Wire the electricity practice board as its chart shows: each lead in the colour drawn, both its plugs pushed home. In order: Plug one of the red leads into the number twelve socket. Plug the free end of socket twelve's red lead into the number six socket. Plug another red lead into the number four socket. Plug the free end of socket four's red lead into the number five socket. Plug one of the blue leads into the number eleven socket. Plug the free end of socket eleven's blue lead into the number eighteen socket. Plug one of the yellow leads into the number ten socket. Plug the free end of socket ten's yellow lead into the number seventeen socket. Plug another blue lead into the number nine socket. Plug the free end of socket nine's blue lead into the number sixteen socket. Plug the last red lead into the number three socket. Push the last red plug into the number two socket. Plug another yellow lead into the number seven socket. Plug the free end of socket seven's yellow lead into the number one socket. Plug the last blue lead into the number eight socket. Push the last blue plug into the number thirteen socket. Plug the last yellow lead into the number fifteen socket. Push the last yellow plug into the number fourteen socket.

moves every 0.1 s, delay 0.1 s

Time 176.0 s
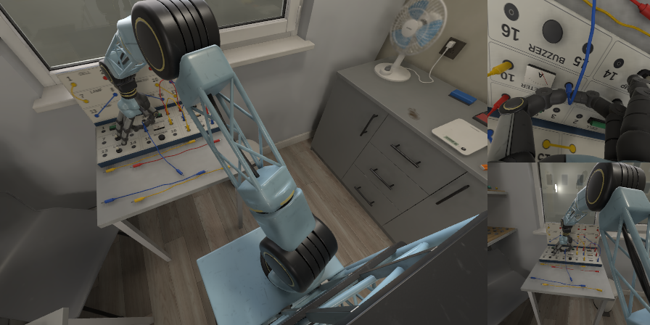C553 R388655417492600504429497430008t500483657i530613666m500514659r470608669e471535345

R503464497t500497500m500503500r500507494
R506452494499500501500r500505496
R515448488498500500500m500499500
R526454481497500499500
R538471473497500498500
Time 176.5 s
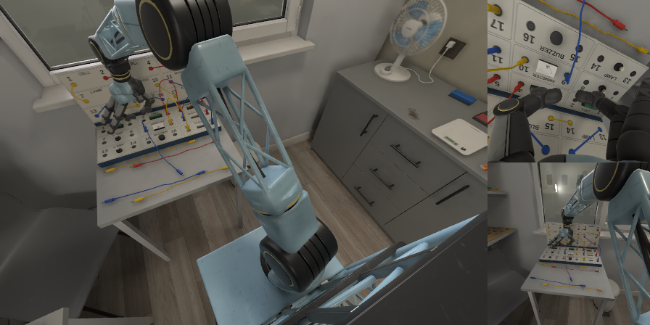C553 R390635414491600503429495430022t500476658i530625657m500522660r470625656e478527340

R547488467497500497500
R551500464497500497500e529474470
R550504465496500497500e526477471
R542504470497500497500e522483478
R531503478497500497500e516489485
